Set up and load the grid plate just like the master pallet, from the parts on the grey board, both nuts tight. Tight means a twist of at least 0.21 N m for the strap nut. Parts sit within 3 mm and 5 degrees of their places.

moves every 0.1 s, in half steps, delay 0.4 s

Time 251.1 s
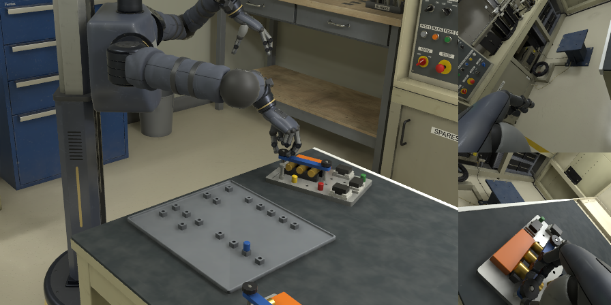C523 R546678665499600500596501472025t515524625i524564625m506564625r490542556l478542551e508609595 L523632771500600500400500497096t515512623i521394624m504394625r488393622l472396602e461626828

R500500498502428500500t501500500r500499504l501499505
R502498500502456500500t501501500e492474494
Ri499500500r500500502l500500503
Rr500500502l500500502
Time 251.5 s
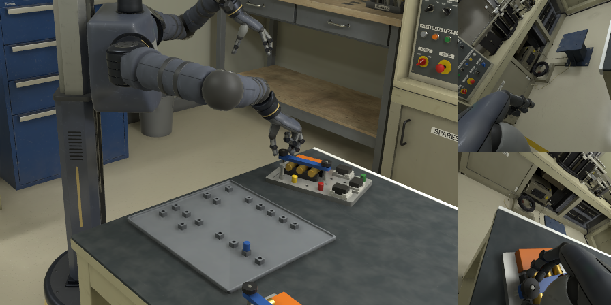C523 R546678666499600499592502540035t514521624i524571625m506571625r490541558l478541552e499606583 L523632771500600500400500497096t515512623i521394624m504394625r488393622l472396602e461626828

Rr500500502
Rt500504500i500496500m500496500r500500503l501499502
Rm500495500
Rt500504500i500496500m500495500
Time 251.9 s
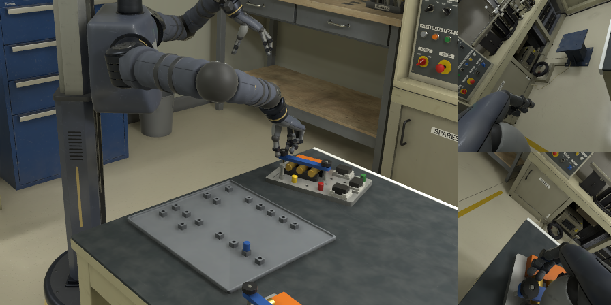C523 R546677666499600499572501569036t515521624i524572625m506572625r490540562l478540557e496600581 L523632771500600500400500497096t515512623i521394624m504394625r488393622l472396602e461626828

Rt500504500i500496500m500495500
Ri500496500m500495500
Rt500499500i500495500m500498500
Rt501506499i500498499m500497499
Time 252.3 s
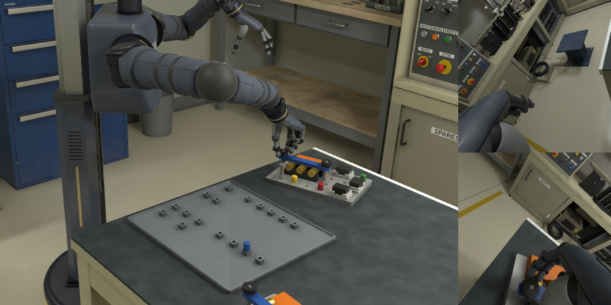C523 R546677665499600500573501569030t515524624i524569625m506569625r490540565l479539560e496600581 L523632771500600500400500497096t515512623i521394624m504394625r488393622l472396602e461626828

Rt502518495i499493498m499492497r500500498l500500498
Rt503529490i498488496m499487494r500500497l501500497
Rr500500497
R500500500500506500500t501520494i499490497m500491496r500500497l501501497
R498500500500536500500t501519494r500500497e502526498
